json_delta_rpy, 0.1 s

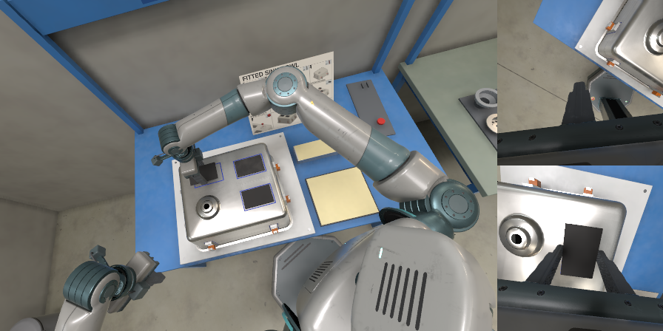R 635 120 213, 0 0 -100, 90 -43 0, 69. L 400 401 308, 0 0 -100, 24 -97 0, 0. Base. Camera 199 104 1018, 38 -15 -91, -63 -77 -13

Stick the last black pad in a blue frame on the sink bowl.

{"right": {"position": {"x": -1.2, "y": -2.0, "z": -4.9}, "rotation": {"roll": 0.0, "pitch": 0.0, "yaw": -0.6}, "grip": 0.46}}
